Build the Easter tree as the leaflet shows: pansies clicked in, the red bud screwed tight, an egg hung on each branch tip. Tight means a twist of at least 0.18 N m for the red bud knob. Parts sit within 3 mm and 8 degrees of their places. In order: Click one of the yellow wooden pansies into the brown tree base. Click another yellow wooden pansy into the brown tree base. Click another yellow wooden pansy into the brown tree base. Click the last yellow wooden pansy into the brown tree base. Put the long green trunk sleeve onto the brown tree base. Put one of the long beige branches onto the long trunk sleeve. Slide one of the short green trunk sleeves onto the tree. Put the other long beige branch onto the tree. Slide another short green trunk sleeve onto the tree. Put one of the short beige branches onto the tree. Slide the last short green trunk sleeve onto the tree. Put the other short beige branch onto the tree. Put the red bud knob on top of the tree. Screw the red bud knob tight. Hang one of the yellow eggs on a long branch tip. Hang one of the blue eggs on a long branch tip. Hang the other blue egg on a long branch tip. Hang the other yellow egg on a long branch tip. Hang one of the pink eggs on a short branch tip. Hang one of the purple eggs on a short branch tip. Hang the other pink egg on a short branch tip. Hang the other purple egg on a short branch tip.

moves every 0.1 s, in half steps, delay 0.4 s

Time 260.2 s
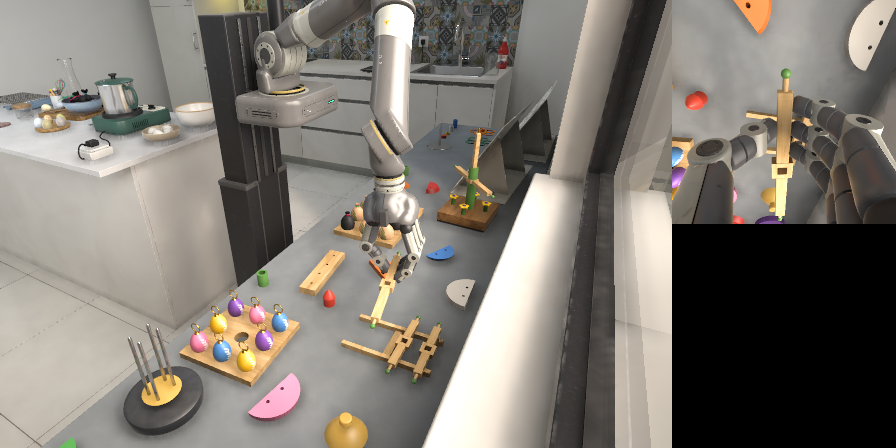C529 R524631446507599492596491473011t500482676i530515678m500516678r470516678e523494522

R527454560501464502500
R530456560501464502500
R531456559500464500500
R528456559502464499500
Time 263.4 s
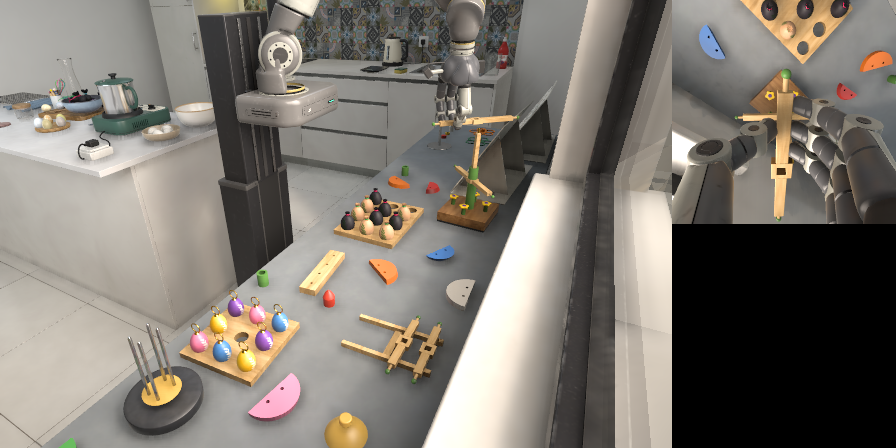C529 R580586548503600510484491598010t500482676i530516678m500515678r470516678e507457577

R508502507
hold
hold
hold
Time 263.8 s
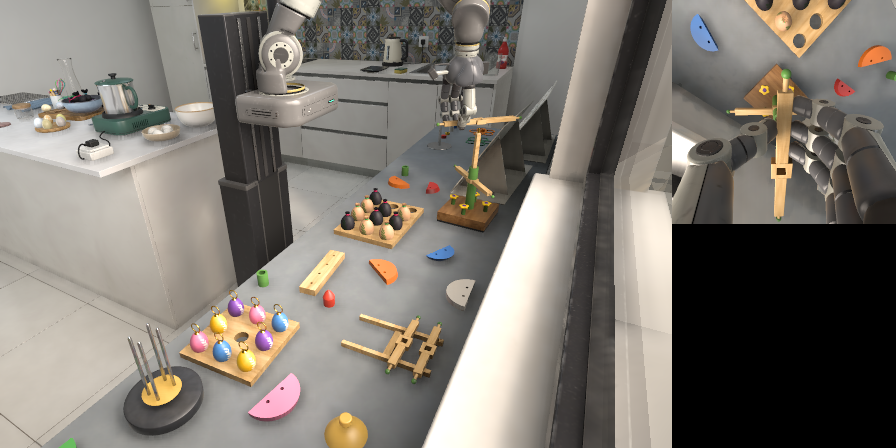C529 R583587551503599510484491598010t500482676i530516678m500515678r470516678e510459578

hold
R498502501
R498504501497500500500
R497508502496498501500
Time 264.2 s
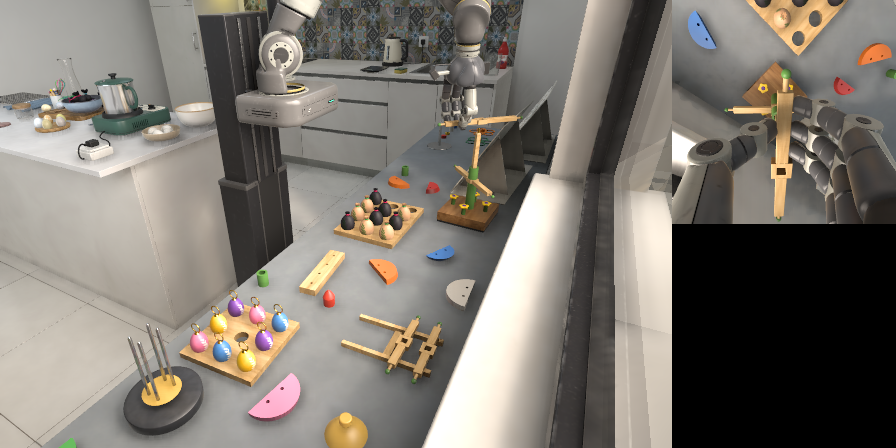C529 R584587552503599510484491598010t500482676i530516678m500515678r470516678e510459578

R498510504496498501500
R501514502
R500516500496500498500e505504496
R497516500
R497512500
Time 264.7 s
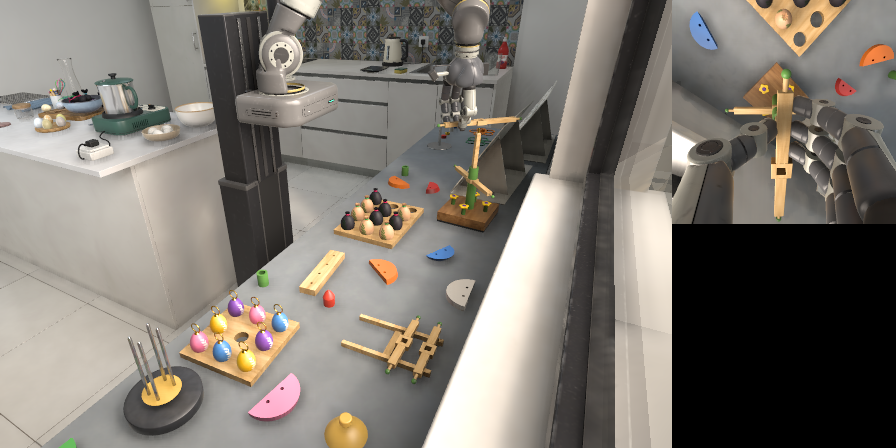C529 R583588552503600508483493598010t500482676i530516678m500515678r470516678e510459580

R498512501
R500512500
R500508500
hold
